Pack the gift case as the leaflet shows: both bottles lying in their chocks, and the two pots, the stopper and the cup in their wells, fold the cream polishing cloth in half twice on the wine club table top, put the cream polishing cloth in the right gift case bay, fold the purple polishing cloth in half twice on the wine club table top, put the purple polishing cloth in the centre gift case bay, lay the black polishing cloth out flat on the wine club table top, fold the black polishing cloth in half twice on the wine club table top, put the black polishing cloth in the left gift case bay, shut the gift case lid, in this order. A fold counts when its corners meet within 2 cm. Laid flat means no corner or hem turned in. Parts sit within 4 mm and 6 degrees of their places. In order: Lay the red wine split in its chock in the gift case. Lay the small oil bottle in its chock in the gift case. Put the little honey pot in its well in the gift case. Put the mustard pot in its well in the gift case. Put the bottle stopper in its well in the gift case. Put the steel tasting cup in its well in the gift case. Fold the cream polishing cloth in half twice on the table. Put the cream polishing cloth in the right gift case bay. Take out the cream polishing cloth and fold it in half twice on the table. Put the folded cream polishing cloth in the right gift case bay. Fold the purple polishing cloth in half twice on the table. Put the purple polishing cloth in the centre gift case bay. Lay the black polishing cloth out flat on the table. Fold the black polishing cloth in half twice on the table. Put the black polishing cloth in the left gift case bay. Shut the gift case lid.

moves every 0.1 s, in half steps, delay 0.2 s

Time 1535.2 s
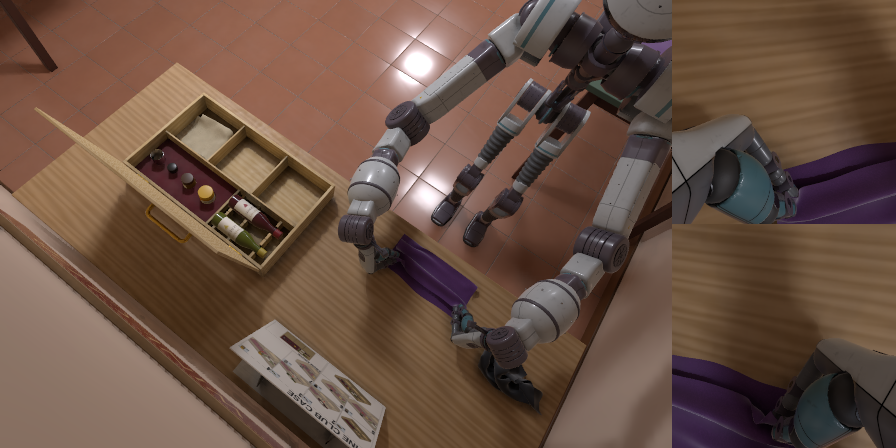C566 R572836368580552530465581453000t521549654i530563655m505561655e581794471 L624836325509553584534419547000t521451654i530436655m506438654e717787362

hold
hold
R501498502t502515495 L501498502
R502494503t502512496i500493497m501498498 L502496503t501488496i499508497m500502499
R502492503t501504498i500503500m500503499 L504492502t501496498i499501499m500497500
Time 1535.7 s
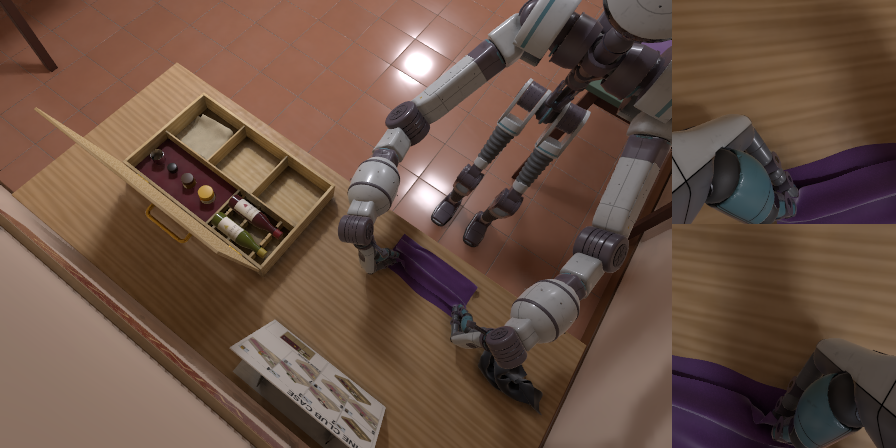C566 R572836368580552530465581453000t521549654i530563655m505561655e581794470 L623836325509553584534419547000t521451654i530436655m506438654e717788363

R502492503t501496499i500507500m500509500 L503492500t500504499i500493500m500491500
Rt501492499i500513501m500514500 Lt501508499i500491499m500487500
Rt502490499i500516498m500514500 Lt501510499i500483500m500487500
R495500496i500511499m500508501 L498498497i500488499m500493500
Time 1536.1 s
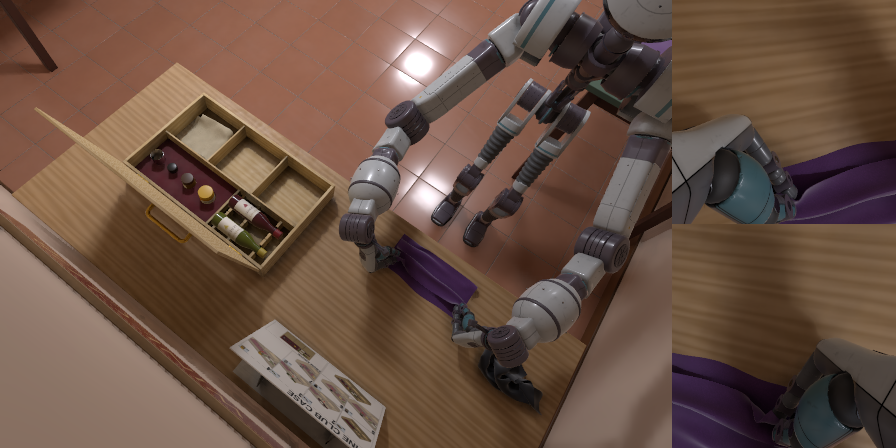C566 R573834369580552530465581453000t520547653i530566656m506567654e581795471 L624835325509553584534419547000t520453653i530434655m506433654e718788362

R493498493t500497500i500503499m500502500 L497498492t500503500i500495500
R486498490m500501501 L497498485m500498501
R483498490 L496500481
R480498489i500499500 L494498477i500501500
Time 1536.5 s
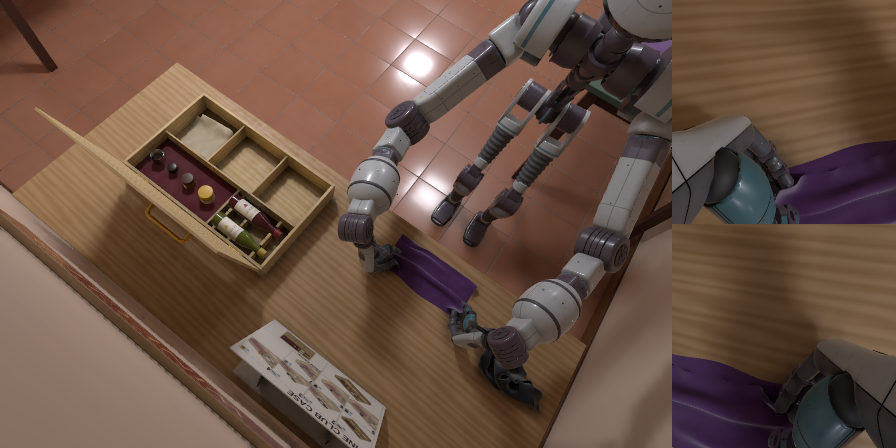C566 R572834368580552530465581453018t522539653i530578654m506576654e581794470 L624835324510553584534419547018t521461653i530422654m506424654e717787362

R480498489 L494496477
R478496489 L494494477
R478492489 L496492476
R479486488 L496488476
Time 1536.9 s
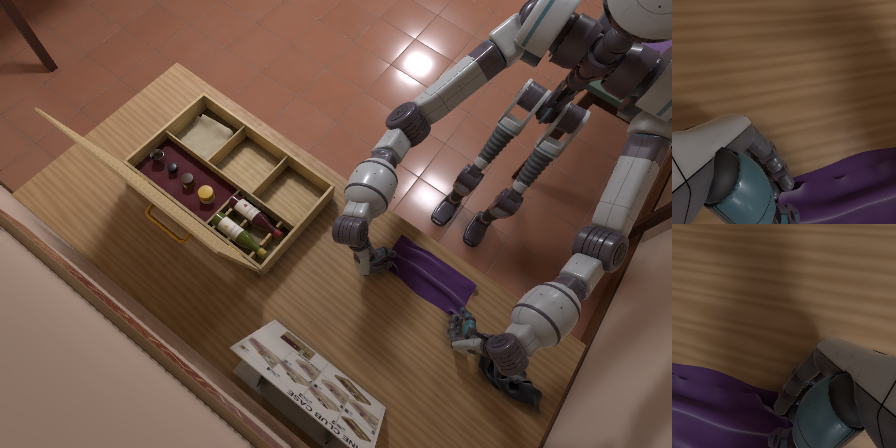C566 R568834366580552530465581453017t522539653i530577654m506577655e580791467 L623834320510553584534419547017t521461653i530423654m506424655e713783361

R482482488 L495482479
R484476491 L496474483
R489470495 L498470490
R496466498 L501464494
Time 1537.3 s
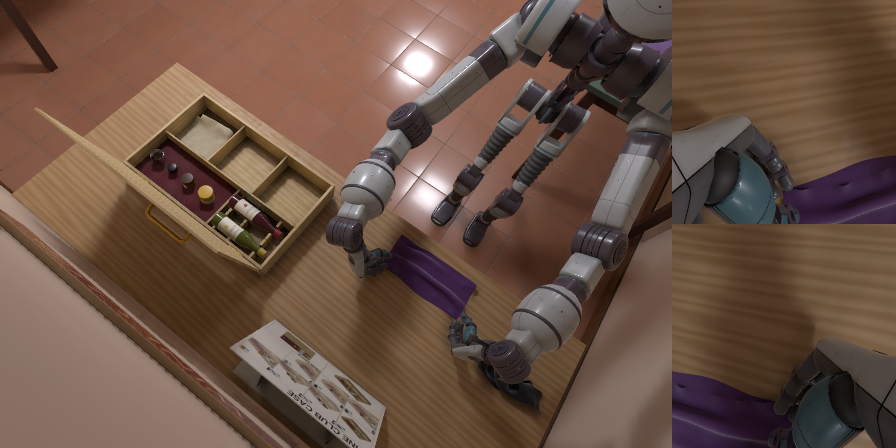C566 R563831363580552530465581453017t522539653i530577654m506577655e580786463 L622831315510553584534419547017t521461653i530424654m506423655e709777360

R500464497 L502466499
R500476497 L502478499
R500492500
hold
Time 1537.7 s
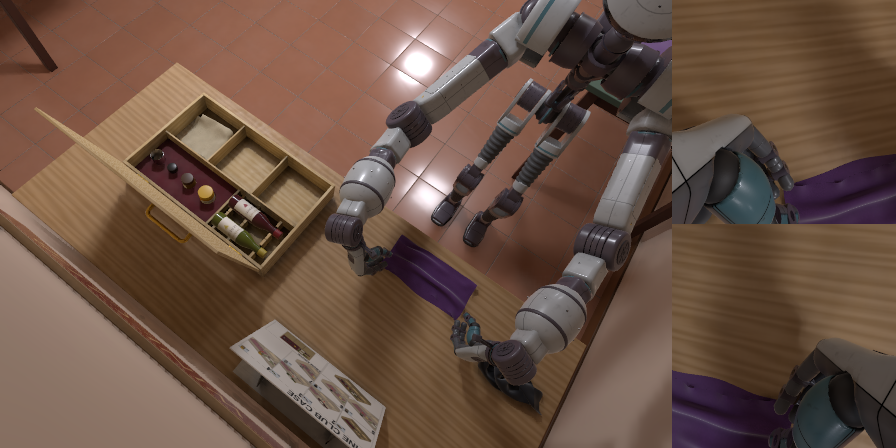C566 R563824363580552529465581453017t522539653i530577654m506577655e579783461 L622824314509553584534419548017t521461653i530424654m506423655e709774359

hold
hold
hold
hold
L501498502
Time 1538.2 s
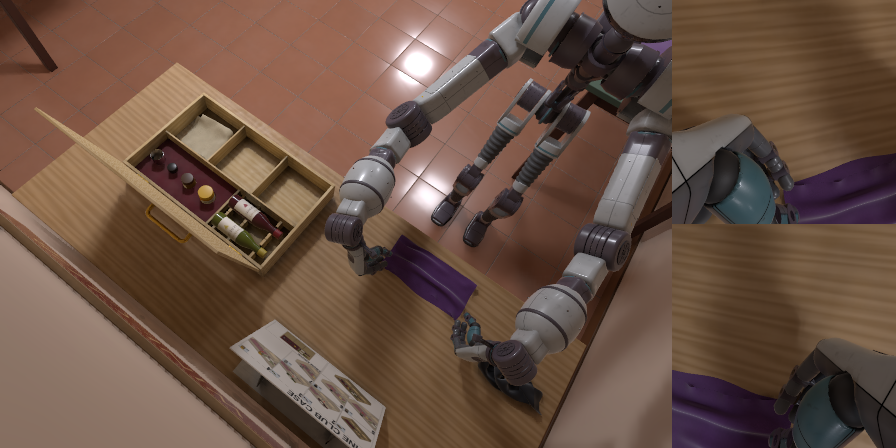C566 R562824363580552530465581453017t522539653i530577654m506577655e579783461 L622824314510553584534419547017t521461653i530424654m506423655e709774359

hold
L500500500
hold
hold
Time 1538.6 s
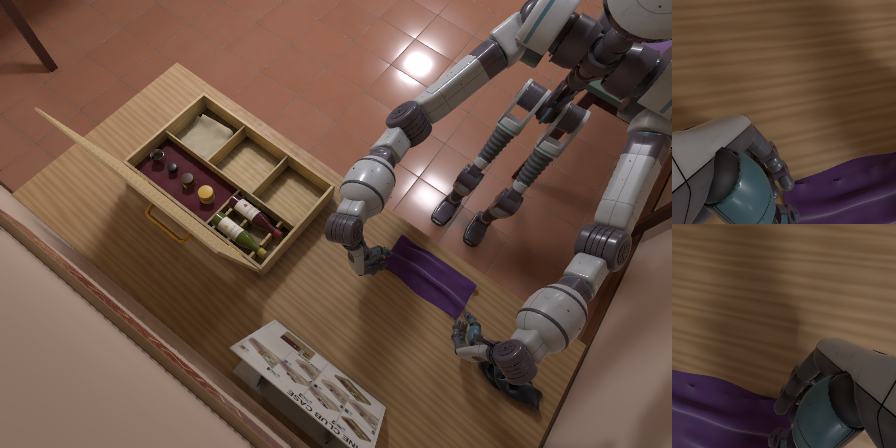C566 R563824363580552530465581453017t522539653i530577654m506577655e579783461 L622824314510553584534419547017t521461653i530424654m506423655e709774359

R503500500498500504500 L499500506496508505500
R504498499496498508500 L497498509491516509500
R508498501493498515500 L496496515487524509500
R511496502490498517500 L495494518484528511500e522512497
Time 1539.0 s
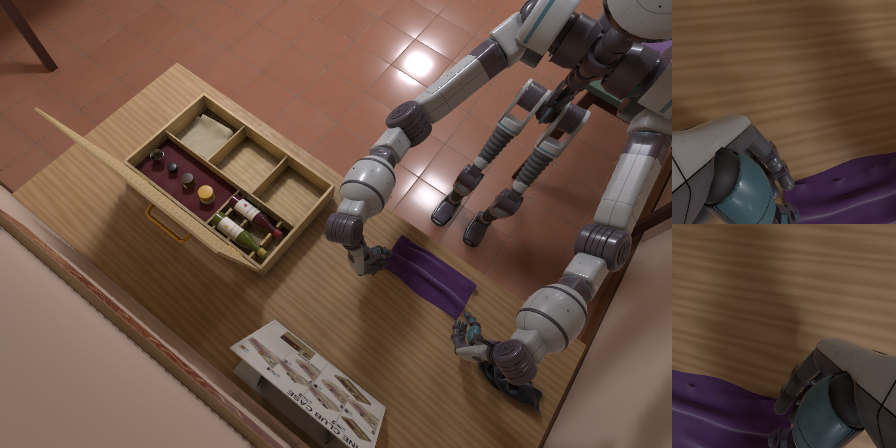C566 R563824363580553529464581453017t522539653i530577654m506577655e579783462 L622824314510554583536420547017t521461653i530424654m506423655e709775359

R512498504490500517500 L497496519485530513500
R511498502490500517500 L499496520485530513500
R512498499491498519500 L497496519485530513500
R510500500491498519500e492512530 L497498519483530514500
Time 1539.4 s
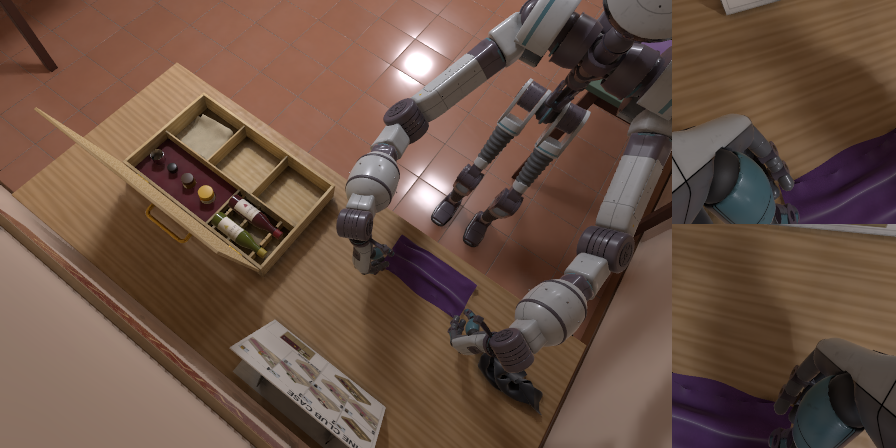C566 R564824363573563527456573448017t521539653i530577654m506577655e578787468 L621824317521564574551428547017t521461653i530424654m506423655e713777359

R510498500490498517500e490510531 L497496519483530514500
R511500502490498517500 L498496521485530513500
R513498501490500517500 L496498522485530513500
R512496499490500517500 L497496519485530513500
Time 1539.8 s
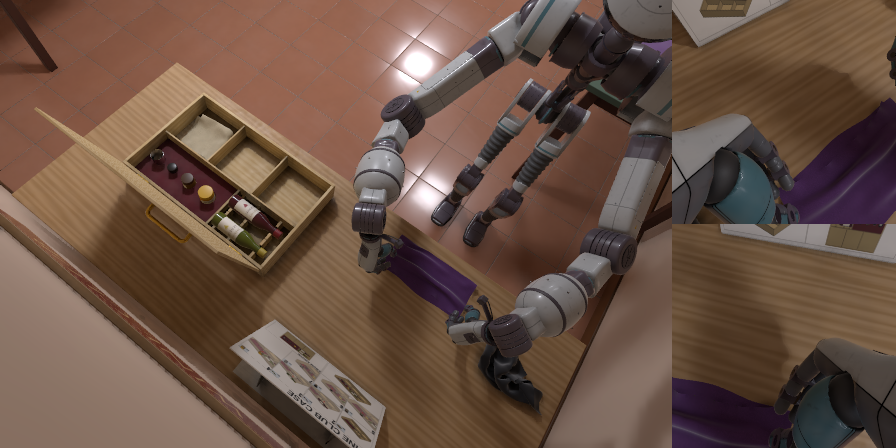C566 R566824363563574523448563443017t522539653i530577654m506577655e576790474 L621823321529575560568440542017t521461653i530424654m506423655e718781359

R512500499491498519500 L498496521484530511500
R510502500491498519500t500501500m500498500 L499498523484530511500t500499500i500501500m500502500
R511500502490498517500i500499500m500499500 L499498523483530514500i500499500m500501500
R512500504490498517500t501508498i500496499m500497499 L499500520483530514500t501492498i500504499m500503499
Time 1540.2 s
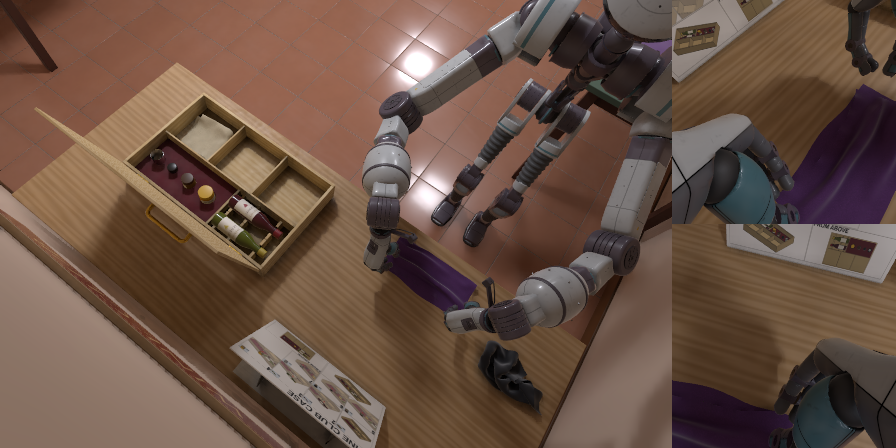C566 R568824363553583518441551438017t521539653i530577654m506577655e576793479 L621823325533584544581451533017t521461653i530424654m506423655e723784359

R513502501493500517500t500500501i500500501m500499500 L499502520488528514500t500499500i500501500m500502500
R512504499494502516500t500502500i500498500m500498500 L499504520492528513500t500499500i499500500m500501500
R512508499496502515500t500508498i500495499m500497499 L500508517495528513500t500491498i500505499m500504499
R512508499496502515500t499500500i500499500m500499500 L498510518496526515500t500501501i500500501m500501500
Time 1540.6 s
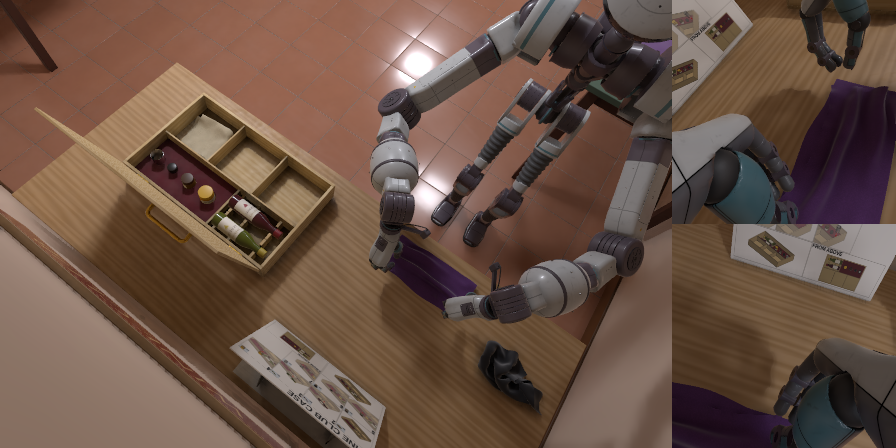C566 R570824363542590513435539435010t522544652i530574654m506574654e575795484 L620823328532591526591462519010t522456652i530426654m506426654e728788359

R513508501496502515500t500505499i500497499m500498499 L497512519498526514500t500499500i500501500m500501500
R513508501496502515500t501510497i500493498m500496499 L495510521499526516500t499505502i500499501m500498501
R512508499496502515500t500497501i500501501m500501501 L497510519497526517500m500499500
R510510500498502514500m500502501 L498514518496526515500
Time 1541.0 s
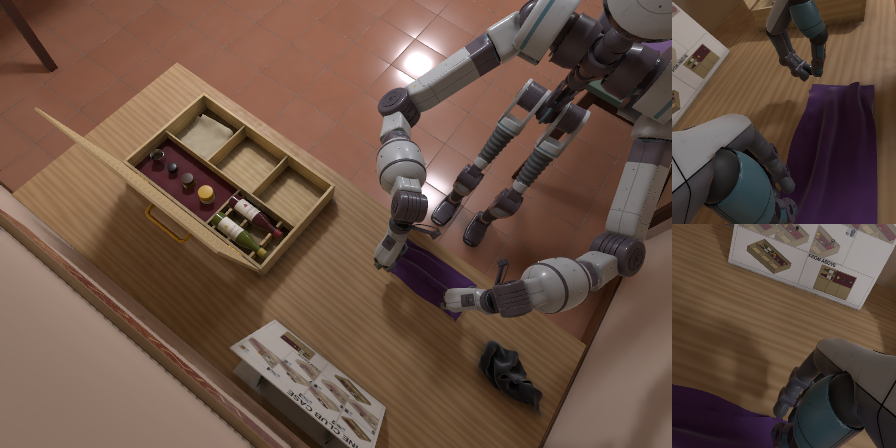C566 R572826363532594509430530435007t521545652i530573654m506572654e576797487 L620825332527595517596472502008t522455653i530426655m506428654e732791360

R512510499498502514500 L500512517498528514500
R512512499498504514500 L498510518498528514500
R512510499496504515500 L498512518498526514500
R513510501496502515500 L498512518498526514500
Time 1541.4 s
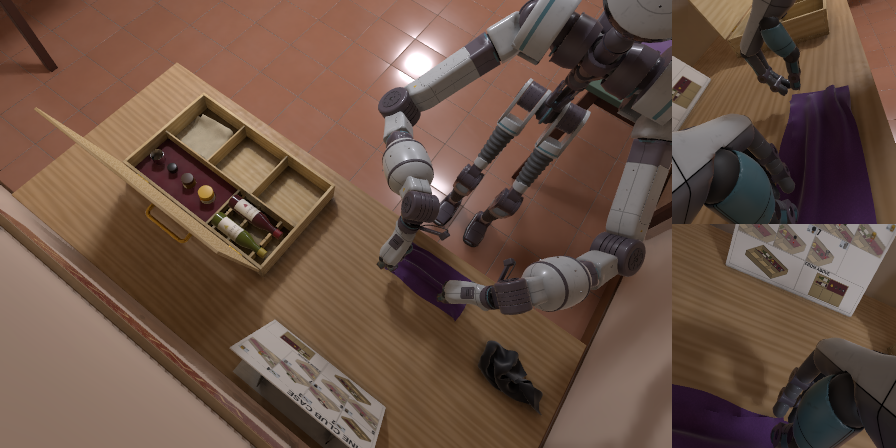C566 R574828363522597507427521435009t521544653i530573655m506573654e576799488 L619827335519598509597482484010t521457654i530427655m506427654e735795362

R513510501496502515500 L500512517498526514500e515508504
R511510502496502515500 L500512517496526515500
R512510499496502515500 L500512517496526515500
R512512499498502514500 L498510518498526514500
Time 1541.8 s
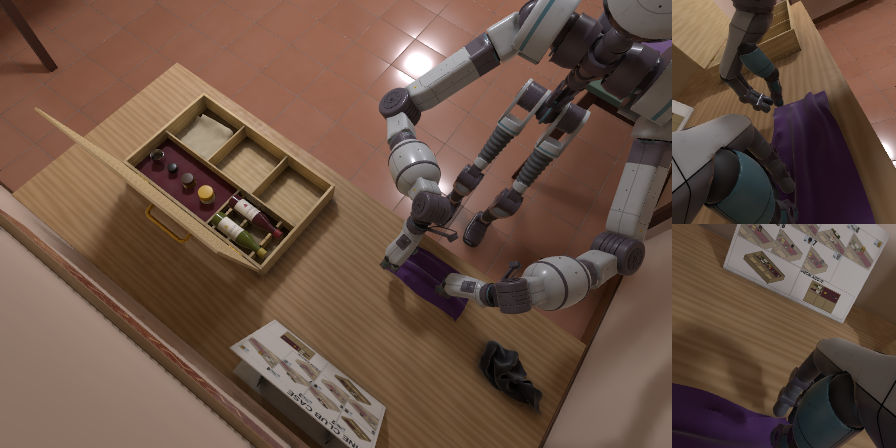C566 R576830362511599503424511436010t521543653i530573655m506573654e577801490 L618830339510599504594492466010t521457654i530427655m506427654e737797363

R509508499498502511500 L498508514498520511500
R506504498497502507500 L499506508499514508500
hold
hold
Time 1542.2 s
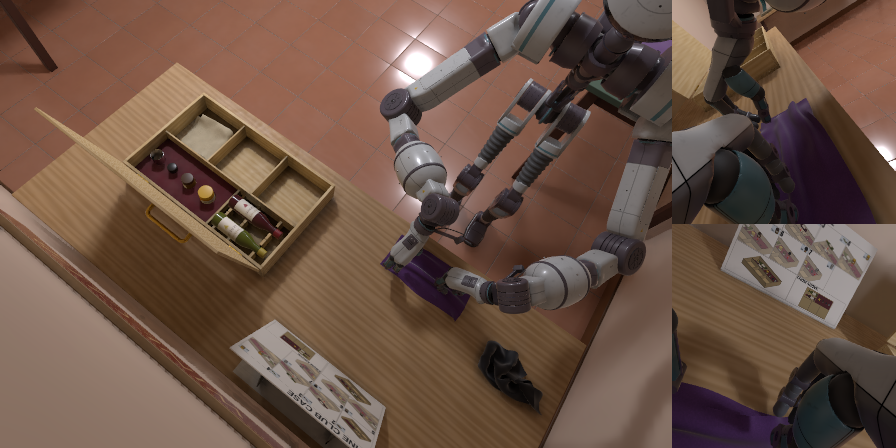C566 R577832362502600501422502437010t521543653i530573655m506573654e578802490 L617832342501600500587499450010t521457654i530427655m506427654e739799365

L500500500
R500500500
R501502502 L500502500
R505512504 L501512502
R509526506 L502524503
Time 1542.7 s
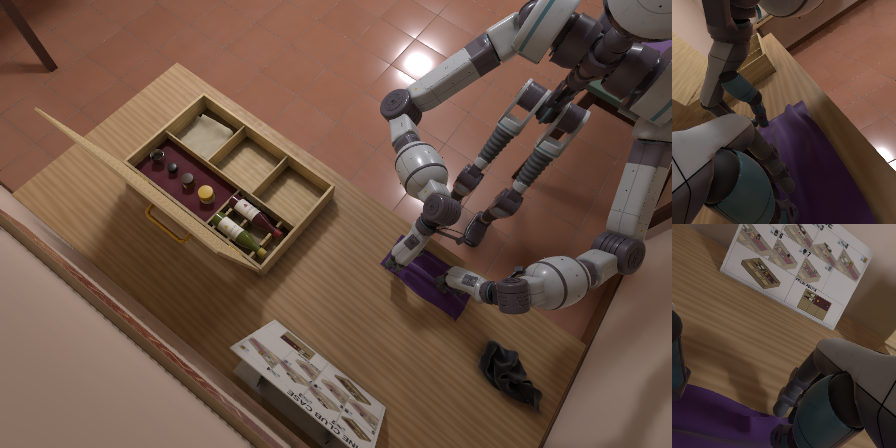C566 R578832362501600500422501438010t521543653i530573655m506573654e579803490 L617832343499600500585501448010t521457654i530427655m506427654e740800365

R509534506 L504532502
R506532505 L503528500
R502520503 L500520500
R501510502 L500510500
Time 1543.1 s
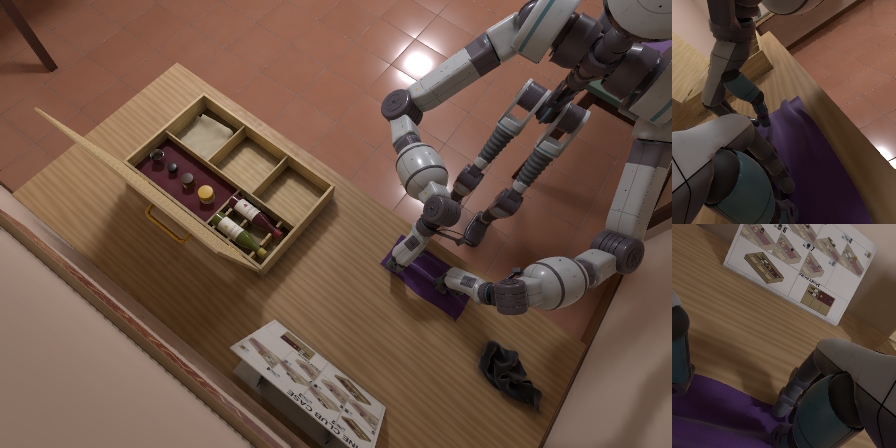C566 R579837363501600500422501438010t521543653i530573655m506573654e580805492 L618837343499600500585501448010t521457654i530427655m506427654e740801366

R500504500 L500504500
R500506500 L500504500
L500504500
R500504500 L500504500
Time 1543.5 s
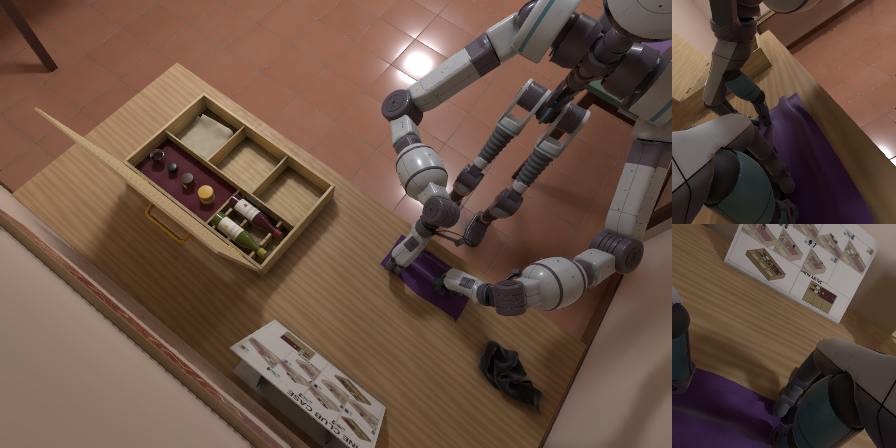C566 R579839363501600500422501438010t521543653i530573655m506573654e581806493 L618839343499600500585501448010t521457654i530427655m506427654e740802367

L500504500
L500504500
Ri500500499 L500504500t500500499
hold
Lt501500499
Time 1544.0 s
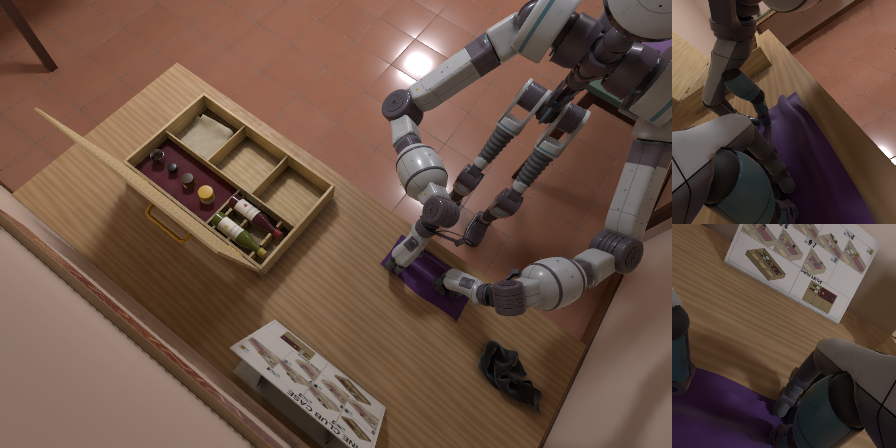C566 R579840363501600500422500438010t521543653i530573654m506573654e581806493 L618840343499600500585501448010t521457653i530427655m506427654e740803367

L500504500
hold
Ri500500501
Lt500500501
hold
R497504502
R495504503
R492504506
R492504506i499501500
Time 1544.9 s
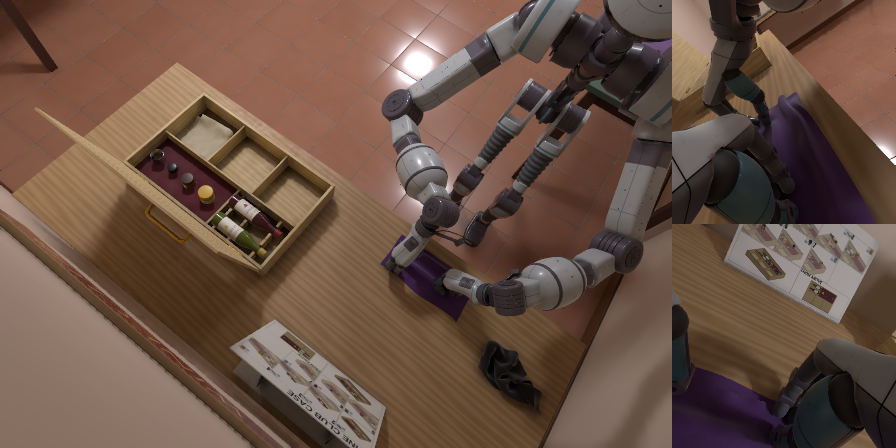C566 R579840364501600500422500438010t521543653i530572655m506573654e581806493 L618840343499600500585501448010t521457653i530427655m506427654e740803367

R490504507
R490502507 L500502500t500501500
R489502505i500502501
R489504505
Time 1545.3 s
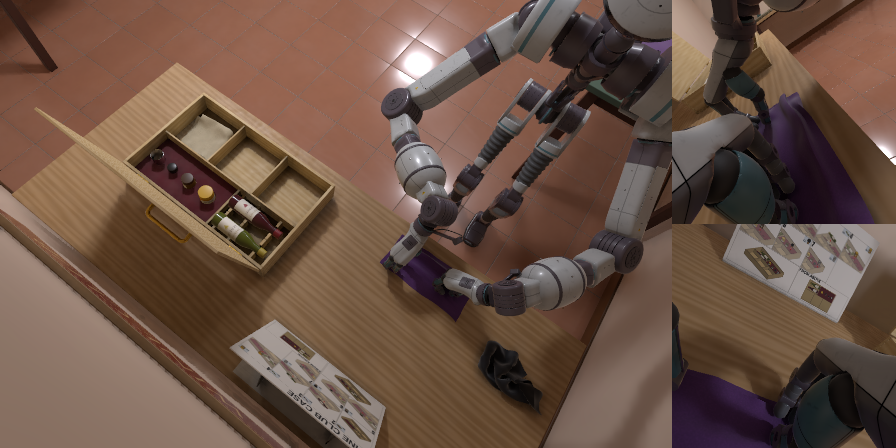C566 R578840365501600500422500438010t521543653i529572654m506573654e580806494 L618840343499600500585501448010t521457653i530427655m506427654e740803367

R490504507i501503501 L500504500t500501500
R492502506 Li501500500
R493504505
hold
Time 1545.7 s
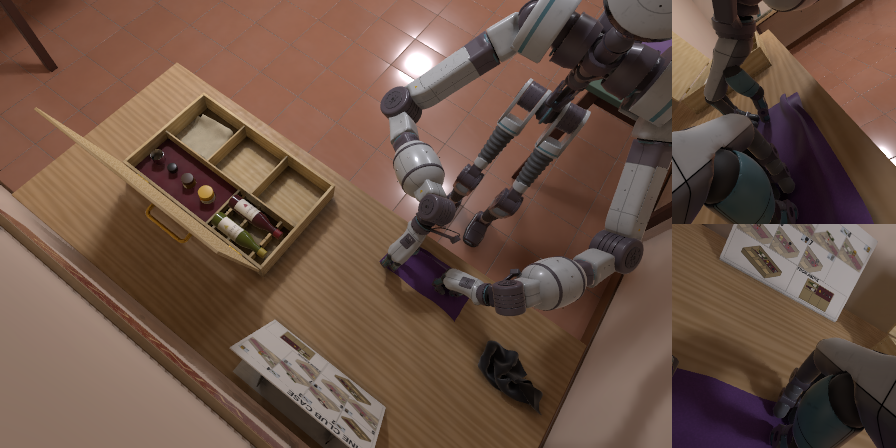C566 R576840366501600500422500438010t522543653i530572655m506573654e579806495 L618840343499600500585501448010t521457653i530427655m506427654e740803367

Lt500501500
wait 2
R497504500501498502500 Li499499499
R497504495501496502500 L503504500500496500500
R498504490502492499500 L507504503500490500500
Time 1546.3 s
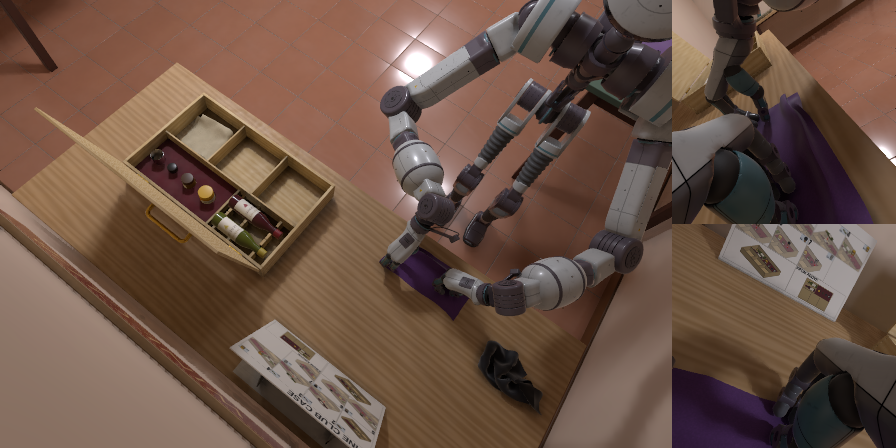C566 R576840366501600500422500437010t522543653i530573655m506573654e579806496 L618840343499600500585501448010t521457653i531427655m506427654e740803367

R497504485502486499500 L509504506500486500500i500499500
R499504481500482500500i500503500 L510504508500484500500t501496499i500502500m500501499
R500504478500480500500 L513504508500480500500t502491498i500505499m500503499
R501502477500478500500 L515504511500478500500t502488496i500508498m500504498
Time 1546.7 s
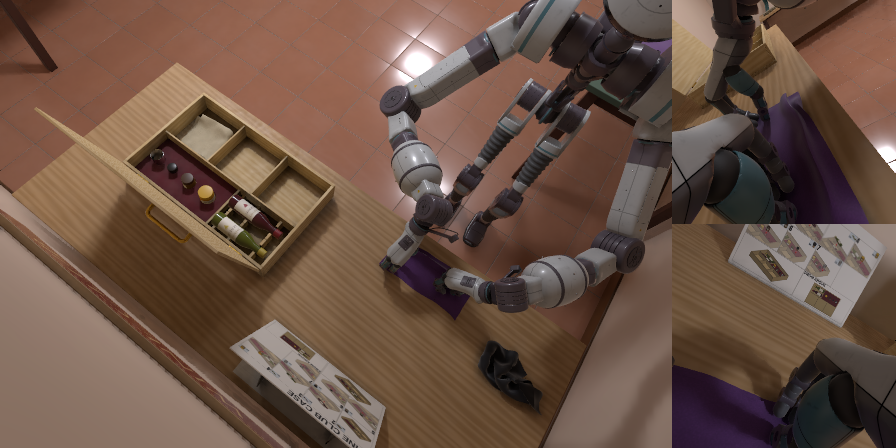C566 R575840364500600501427500432010t522543653i530573655m506573654e579805495 L619840344499600500589501454010t520457653i530426654m506427654e743804368

R500502476500478500500i500503501 L515504511500478500500t502491497i500506498m500503499
R502502474499478498500 L514502510500478500500t500508502i500497501m500497501
R502504474499478498500 L512502511500478500500t499512504i500495502
R503504476500478500500 L511504512500478500500i500494503
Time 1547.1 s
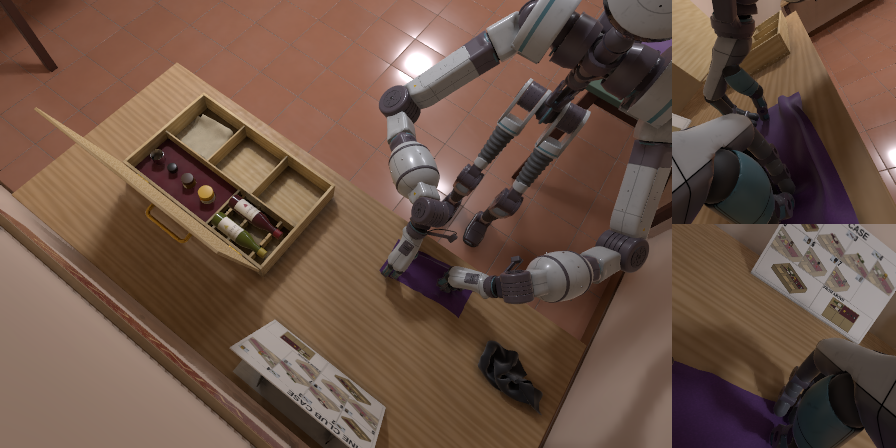C566 R576840359500600501438500422011t522542653i530574654m506573654e578803494 L622840346499600500595501468000t522447650i530431653m506431653e749807369

R506504477500478500500 L510504515500478500500t500504501
R506504477500478497500i500502501 L512506514500478500500t500503501
R506504477500478497500 L512506514500478500500i501497501
R507504475500478500500 L509506513500478500500t500501500
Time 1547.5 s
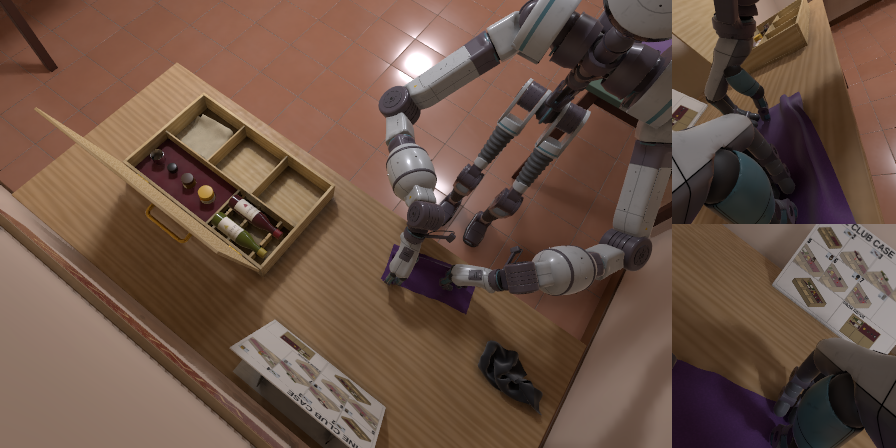C566 R576840355500600501451500413011t522542653i530574654m506573654e577801491 L624840349499600500599501483009t521456653i529427655m506427654e754809372

R508504477500478500500i500502501 L509506513499478498500
R510504476500478500500i500502501 L508506514500478497500
R508504477499478498500 L508506514500478497500t500499500i500499500
R511504478499478498500 L508504514500478500500
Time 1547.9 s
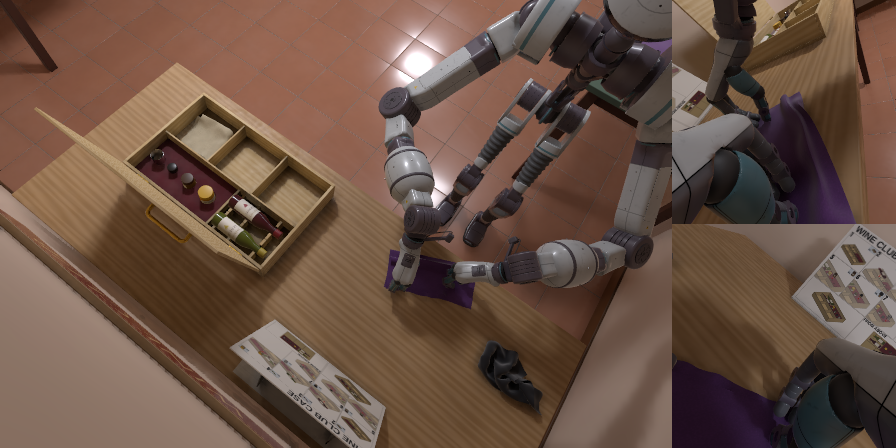C566 R578840350500600501465501406010t522542653i530573655m506573654e576799488 L626840351499600500600501499012t521458653i530425656m506427654e758812374

R511504478500478500500 L508504514500478500500
R513504476502478499500 L506504515499478498500i500500499
R513504476502478499500 L504504517499478498500i500501499
R514504478500478500500 L503504515499478498500
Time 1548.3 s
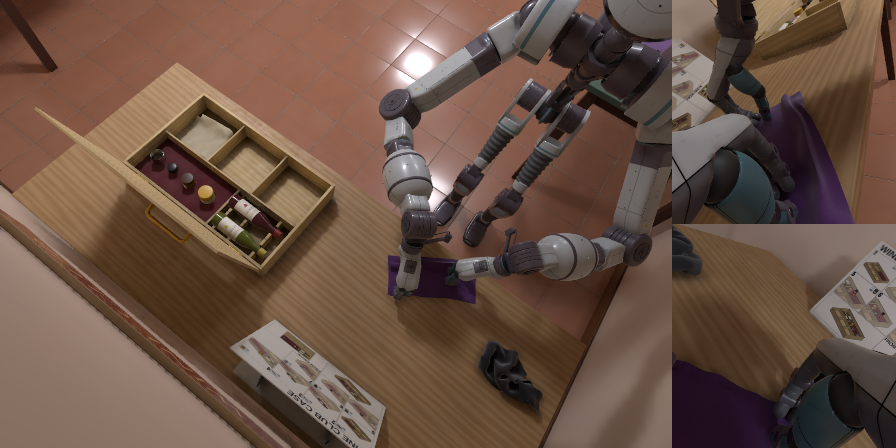C566 R580840346500600501480501402010t522542653i529573655m506573654e576797485 L628840354499600500599501515011t521457653i530425655m506427654e761816378

R515504480500478500500i501503501 L503504515500478500500i500501500
R518504480499478498500 L503504515500480500500
R518504480500478497500 L503504515499480498500t501501500i500501500
R518504480502478499500 L503504515499478498500i500501500
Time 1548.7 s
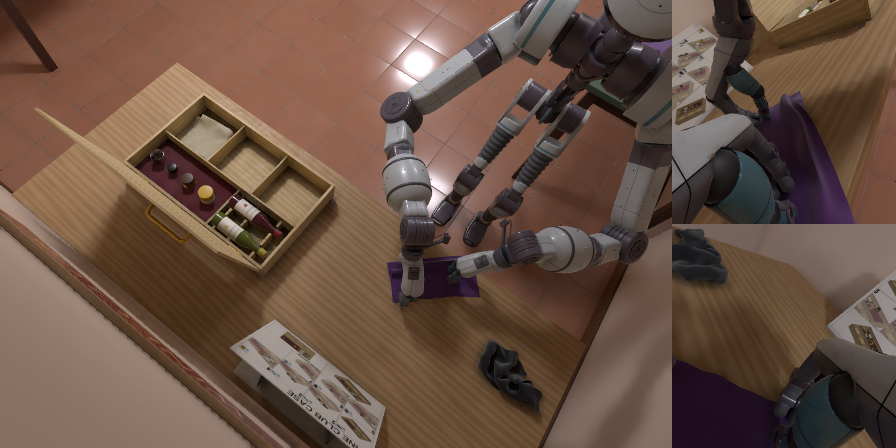C566 R583840341500600501496501400010t522542653i530573655m506573654e577795481 L628840357499600500595501530010t521456653i530426654m506427654e761819381

R518504480500478500500 L501504516500478500500i500501500
R519504482500478500500 L500504514500478500500i500501500
R520504483500478500500 L500504514499478498500
R520504483502478499500i500502500 L499504516499478498500
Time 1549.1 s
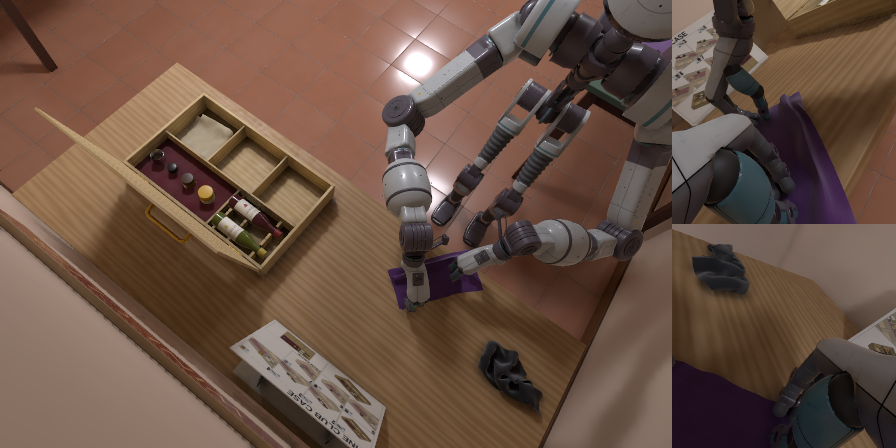C566 R587840337500600501511501401010t522542653i530573655m506573654e578794476 L629840360499600500590501544010t521457653i530427654m506427654e760822385

R520504483502478499500 L498504514500478500500
R523504484502478499500 L498504514500478500500
R523504484500478500500 L498504514499478498500t501501501
R521504485500478500500 L496504515499478498500
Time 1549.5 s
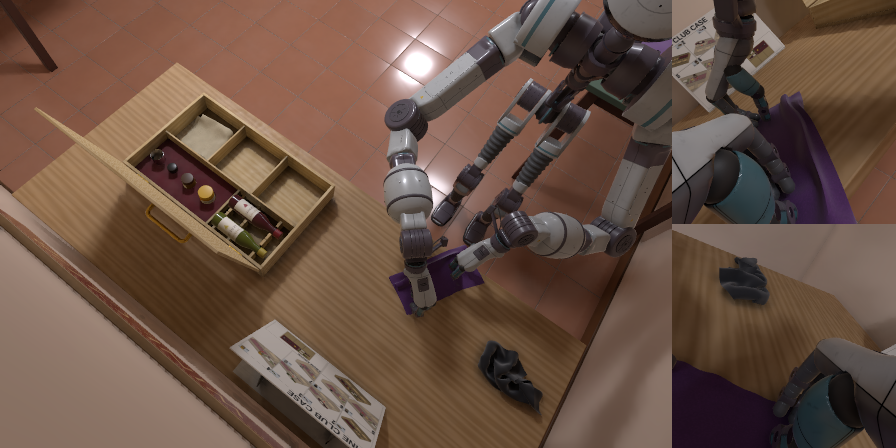C566 R591840334500600501527501404010t522542653i530573654m506573654e580792471 L629840363499600499581501558010t521457653i530428654m506427654e758826390

R522504487500478500500 L495504513499478498500t501502501i500499501
R524504488502476499500 L495504513500478500500
R524504488502478499500 L495504513500478500500
R524504488500478500500i500502501 L495504513499478498500
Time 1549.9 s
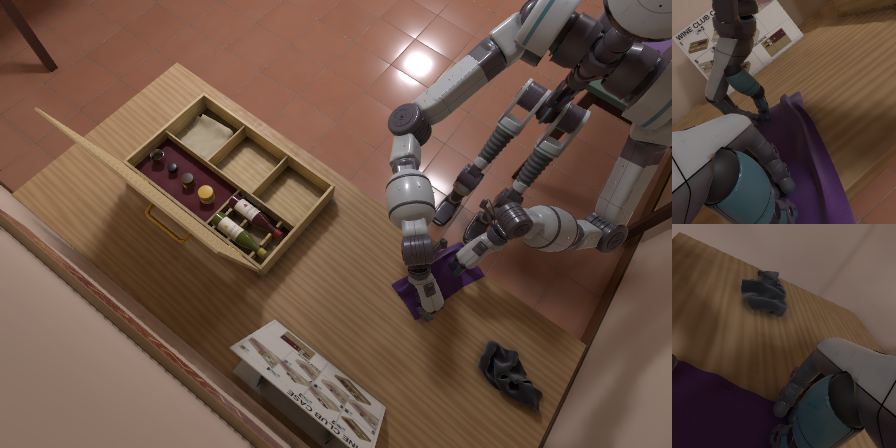C566 R596840331500600501541501409010t522542653i530573654m506573654e582791466 L628840366499600499571501570010t521457653i530427655m506427654e754829394

R526504489500478500500 L493506515499478498500
R523504491502478499500 L494504512499478498500
R523504494502480499500 L494504512502480499500
R518504495501484502500 L496506508502484499500i500500499
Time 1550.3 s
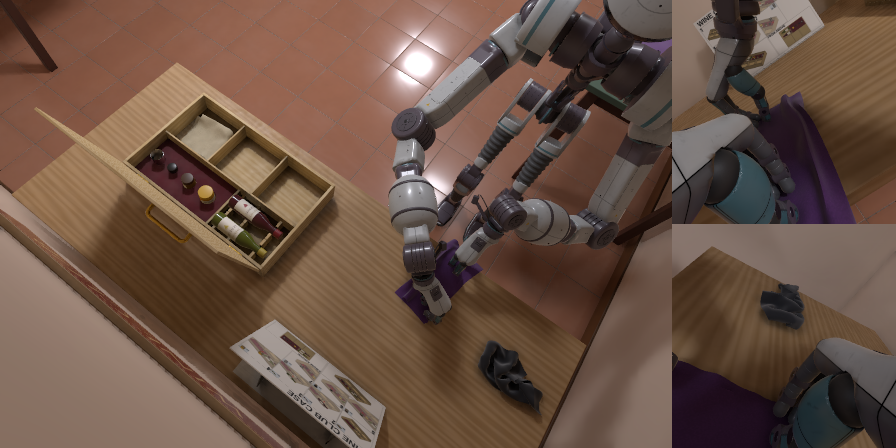C566 R600840329500600501555501417010t522542653i530573655m506573654e584790461 L627840368499600499560501580011t522458654i530427655m506427654e749832399

R514504495501488502500 L495504506499488498500t500501499
R509504496 Lt500500499
R504504499502498499500i500503501
L499504498500498500500
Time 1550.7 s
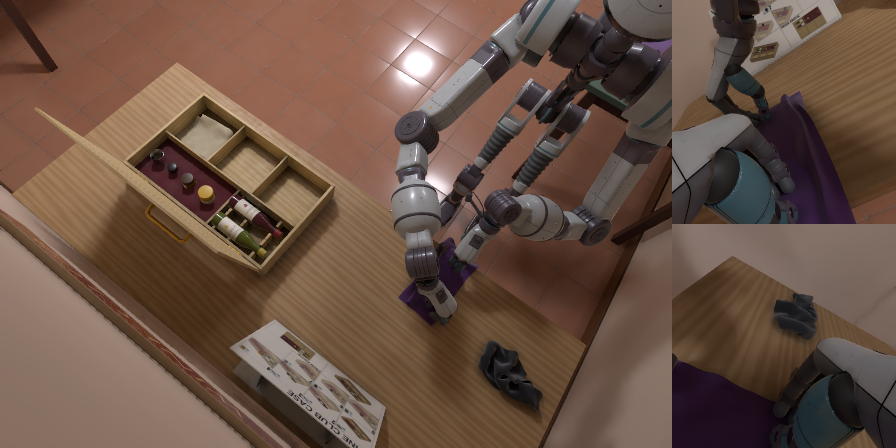C566 R604840328500600501564501423010t522542653i530573655m506573654e587789457 L626840370500600499551501586011t521458653i530427654m506427654e745833402

hold
R500506500
R500504500i500503500m500501500 L499502498t501500501
R500496500 L500496500i500499501
R498488501500500500500t500498500i500504500m500502500 L502488499500502500500t501502501i500496501m500498501
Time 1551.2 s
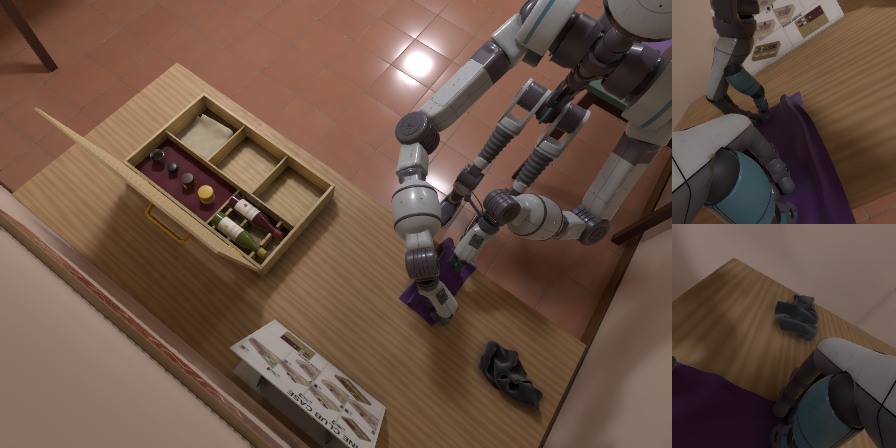C566 R604840328500600501564501423011t522542653i530573655m506573654e587789456 L626840370500600499550501587011t521458653i530427654m506427654e745834403

R492474506497504500500i500503500m500502500 L505478497500502503500i500497500m500498500
R488464514495510496500t500498500i500501500m500502500 L511470495497504507500t500501500i500499500m500498500
R485460520492516496500t500496500i500501500m500503500 L515468497497506509500t499503500i500498500m500496500
R482462527491520494500t500498500 L517470500495508511500t499501499i500499500m500499500
